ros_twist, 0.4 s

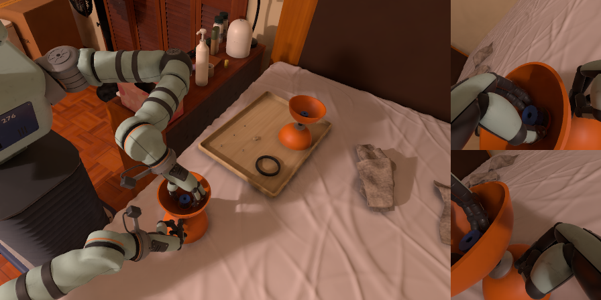R 620 112 54, -28 85 -45, 94 13 -33, 0, tips 18 37 67, 15 39 104, 5 37 62. L 615 146 114, 0 0 -100, -94 -34 0, 34, tips 13 -15 105, 18 -63 105, 3 -62 105. Base. Camera 837 -127 687, -29 61 -74, 85 52 9

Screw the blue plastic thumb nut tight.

right_twist: {linear: {x: 0.000, y: 0.000, z: 0.000}, angular: {x: 0.00, y: 0.00, z: 0.00}}
right_gripper: {position: 0.000}
right_thumb: {thumb_x: 0.000, thumb_y: 0.000, thumb_z: 0.000}
right_index: {index_x: 0.000, index_y: 0.003, index_z: 0.000}
right_middle: {middle_x: 0.000, middle_y: 0.000, middle_z: 0.000}
left_twist: {linear: {x: 0.000, y: 0.000, z: 0.000}, angular: {x: 0.00, y: 0.00, z: 0.00}}
left_gripper: {position: 0.023}
left_thumb: {thumb_x: -0.001, thumb_y: -0.019, thumb_z: 0.000}
left_index: {index_x: 0.000, index_y: 0.014, index_z: 0.000}
left_middle: {middle_x: 0.000, middle_y: 0.016, middle_z: 0.000}
cmd_vel: {linear: {x: 0.000, y: 0.000}, angular: {z: 0.000}}
